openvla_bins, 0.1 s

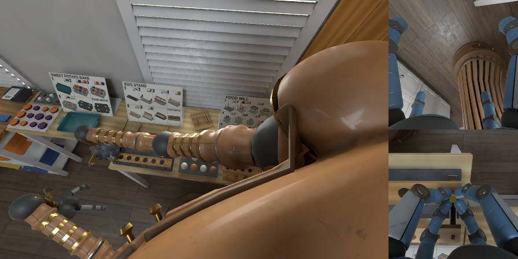R -518 161 955, 0 50 86, -61 -68 40, 13, tips 0 -17 178, 16 0 178, 0 16 178, -16 0 178. L -570 404 758, 0 50 86, -7 -86 50, 195, tips 0 110 179, 110 0 179, 0 -110 179, -110 0 179. Base. Camera 990, 0 -50 -86

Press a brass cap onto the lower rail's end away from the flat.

128 128 128 128 128 128 0 128 128 128 128 128 128 128 128 128 128 128 128 128 128 128 128 128 128 255 128 128 128 128 128 128 128 128 128 128 128 128 128 128 128
